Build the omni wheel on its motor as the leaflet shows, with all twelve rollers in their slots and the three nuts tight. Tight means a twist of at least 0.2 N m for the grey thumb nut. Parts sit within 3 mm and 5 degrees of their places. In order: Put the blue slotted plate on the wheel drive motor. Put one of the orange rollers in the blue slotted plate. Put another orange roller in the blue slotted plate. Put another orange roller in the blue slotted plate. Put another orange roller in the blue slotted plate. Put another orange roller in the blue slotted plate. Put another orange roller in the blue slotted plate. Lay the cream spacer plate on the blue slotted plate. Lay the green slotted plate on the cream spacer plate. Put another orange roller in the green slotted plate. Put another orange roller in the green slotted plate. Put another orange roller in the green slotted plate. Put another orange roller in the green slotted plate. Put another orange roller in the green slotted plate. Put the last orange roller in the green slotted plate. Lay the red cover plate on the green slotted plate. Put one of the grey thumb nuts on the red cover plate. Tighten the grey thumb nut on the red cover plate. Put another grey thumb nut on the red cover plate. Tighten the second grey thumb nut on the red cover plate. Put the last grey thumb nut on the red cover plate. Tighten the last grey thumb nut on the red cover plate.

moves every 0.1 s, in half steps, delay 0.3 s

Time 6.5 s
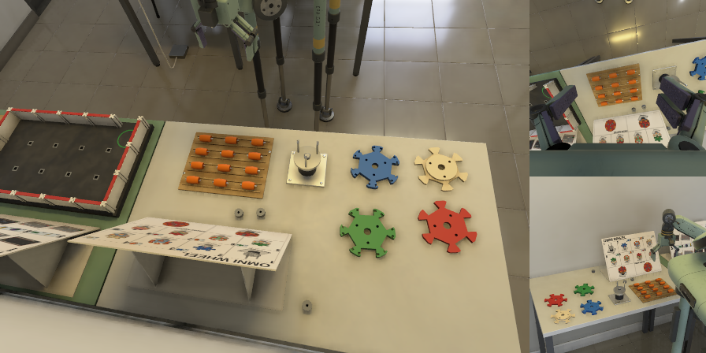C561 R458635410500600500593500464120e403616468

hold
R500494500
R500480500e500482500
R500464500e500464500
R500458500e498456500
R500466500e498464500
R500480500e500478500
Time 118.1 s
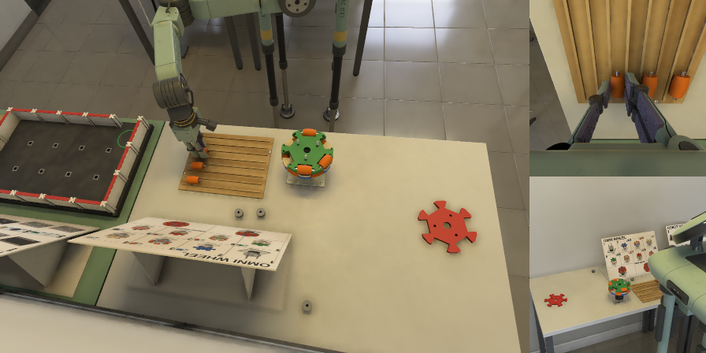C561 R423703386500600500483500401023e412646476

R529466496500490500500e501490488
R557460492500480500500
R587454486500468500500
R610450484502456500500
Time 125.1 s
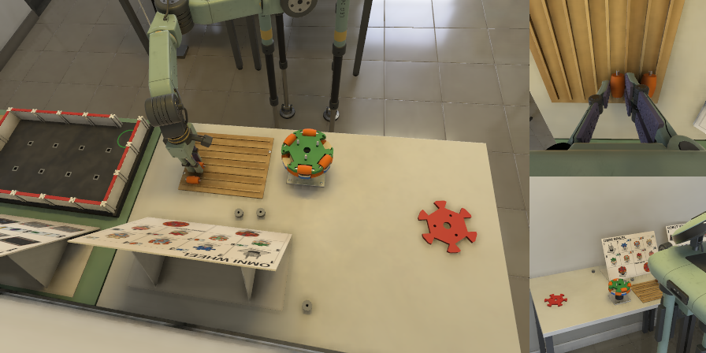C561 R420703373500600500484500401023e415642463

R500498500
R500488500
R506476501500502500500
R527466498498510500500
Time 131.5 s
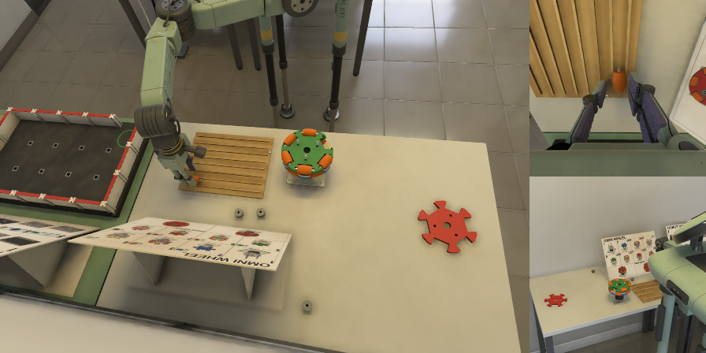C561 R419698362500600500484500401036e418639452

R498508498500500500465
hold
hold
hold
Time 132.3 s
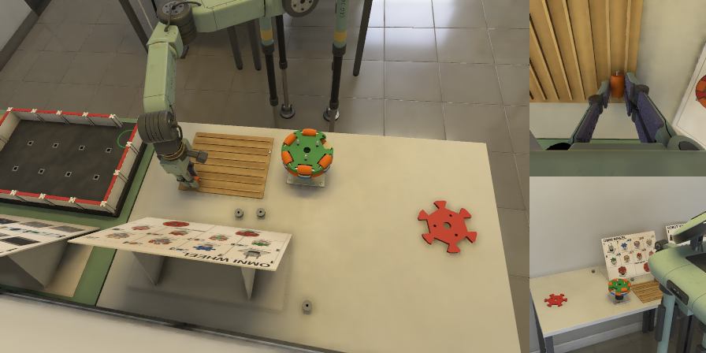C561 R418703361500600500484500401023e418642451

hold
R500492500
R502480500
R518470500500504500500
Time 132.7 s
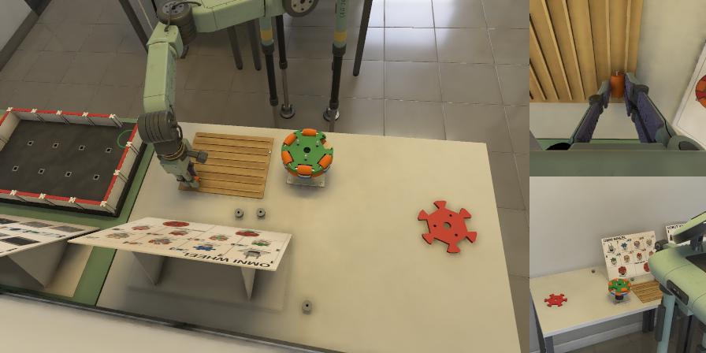C561 R418703361500600500484500401022e418642451

R540466502500508500500
R571462505500514500500
R596454510500522500500e502482500
R614450512500530498500e505478495
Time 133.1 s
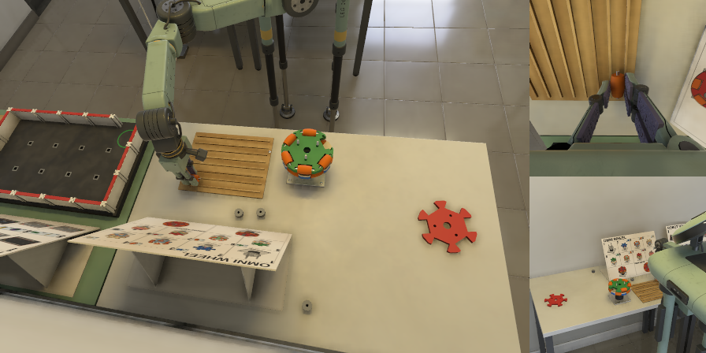C561 R420699361500600500483500402022e418640451

R620450511500536498500
R618450511500538498500
R616450514500538498500
R613452516502538498500
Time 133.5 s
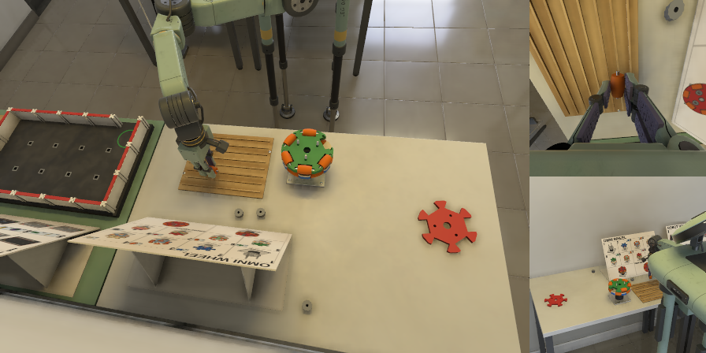C561 R438690363499600499468499405022e419635451

R616452514502538498500
R618450511500538498500
R618452511500538498500
R622454512500538498500
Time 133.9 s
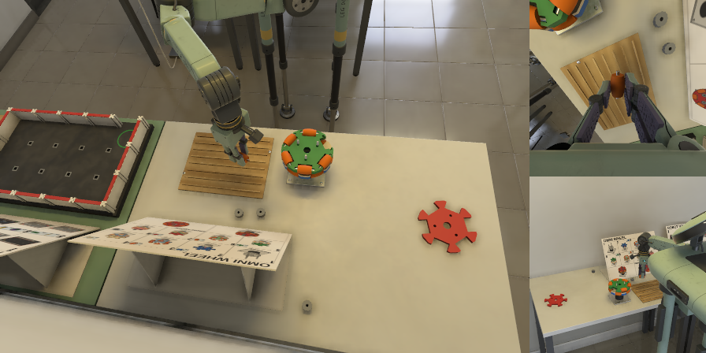C561 R461680366499600500444499417022e422627447

R624458512500538498500
R620466511500538500500e552466450
R618476513500538500500e549490443
R604498512500532498500e544502446
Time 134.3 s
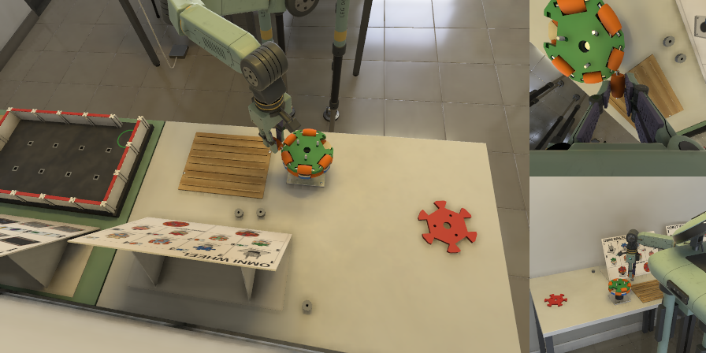C561 R486670368500600500424500435022e430618438

R584522510500526498500e535504458
R556542506500518498500
R526552503500510500500
R509548504
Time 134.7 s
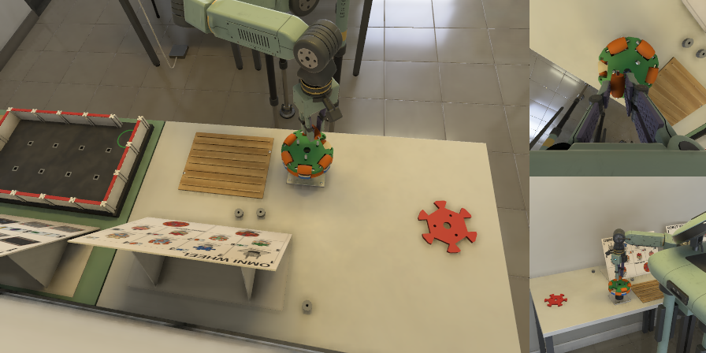C561 R510666371499600500410499457022e440614427

R502532502
R500516502
hold
hold
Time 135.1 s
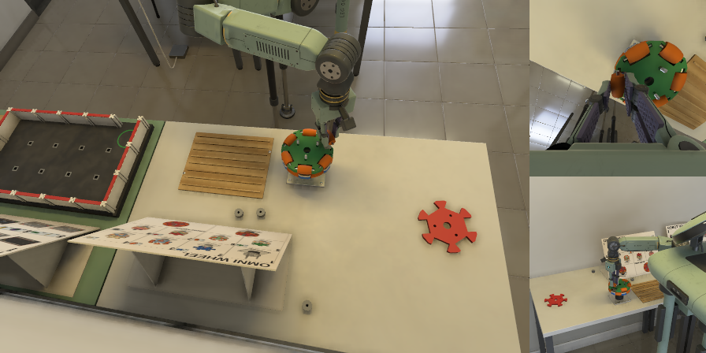C561 R518675372499600501406500465022e444616423

hold
R498500500
R494502499
R492506500
R494508501
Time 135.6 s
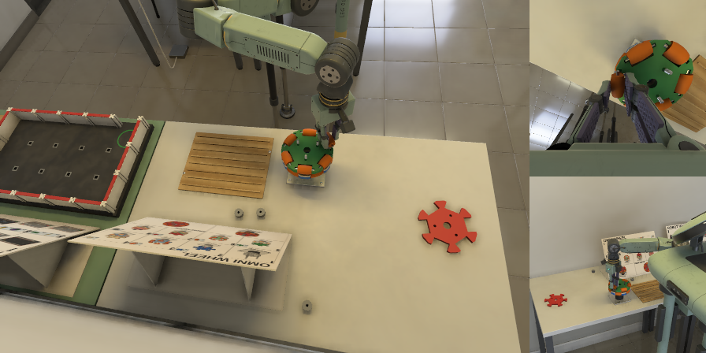C561 R518677372500600500406500465022e443617423

R498510500
R500510500
R500510500
R500506500
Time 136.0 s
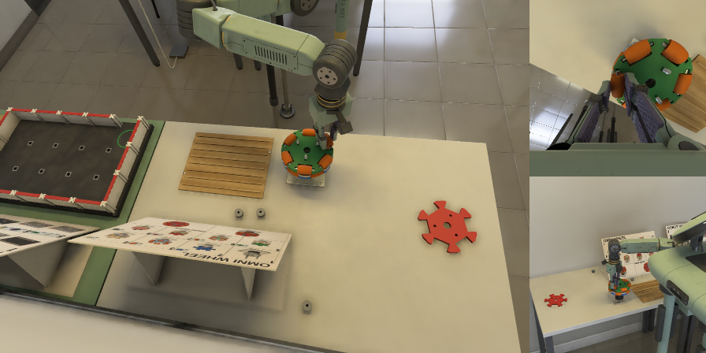C561 R516678372500600500406500465022e442618423

hold
hold
R500500500500500500515
R500500500500500500505
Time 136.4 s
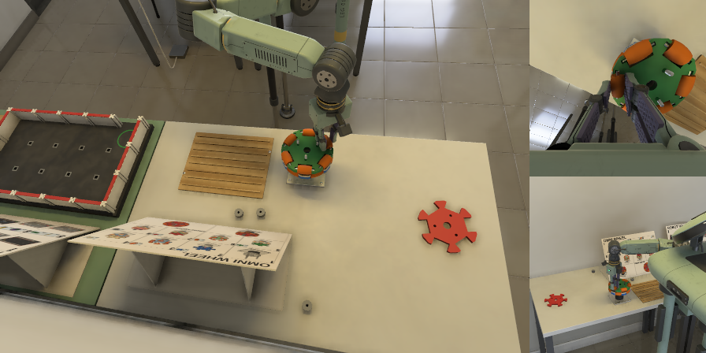C561 R516680372500600500406500465022e442619423

hold
hold
R500498500
R500480502
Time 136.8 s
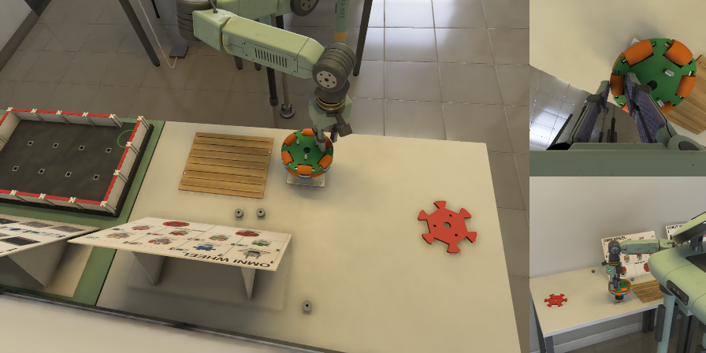C561 R517680372500600500406500465028e442619423

R500462502
R500450502
R500454500
R500472500
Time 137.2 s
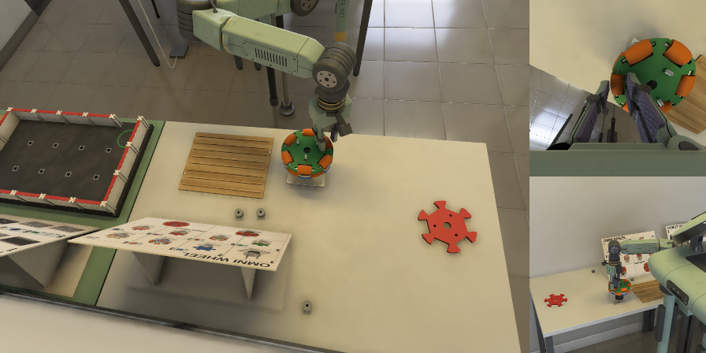C561 R516679372500600500406500465027e442618423

hold
R500500500
hold
B501500500
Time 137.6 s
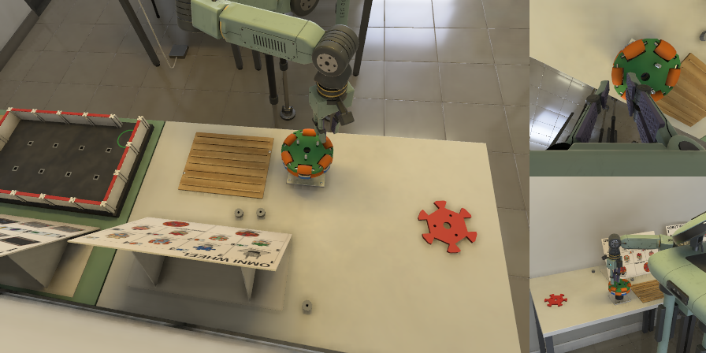C561 R516670372500600500406500465028e443614424

B508504500
B521510500
B536516500
B546521501
B551523501
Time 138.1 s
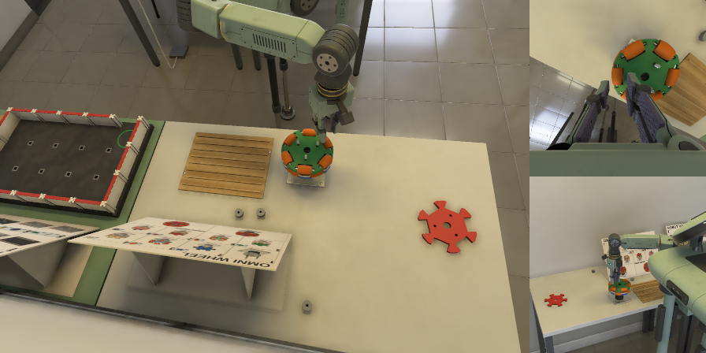C561 R516670372500600500406500465028e443614424

B552524501
B546521500
B537517500
B522510500
